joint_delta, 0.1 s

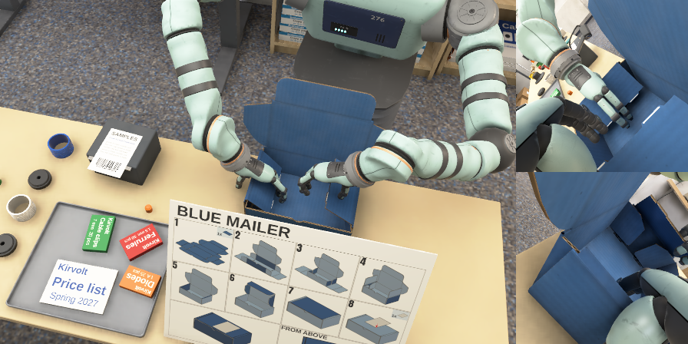R joints 129 52 -130 89 -20 44 79, 578 -99 794, 5 0 -100, -8 100 0, 81, tips 13 -10 103, 17 81 106, 3 90 105. L joints 85 39 -35 85 120 -102 4, 586 39 884, 0 1 -100, -9 100 1, 54, tips 12 -6 104, 18 -72 105, 3 -73 106. Torso joints 104. Base. Camera 1100 69 1717, -52 -17 -84, -34 94 2

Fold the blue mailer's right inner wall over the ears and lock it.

R502485488497495490512497t500502500i500496501m500498500 L500499501497500501498484t502495501m500500500 T499 B500500500
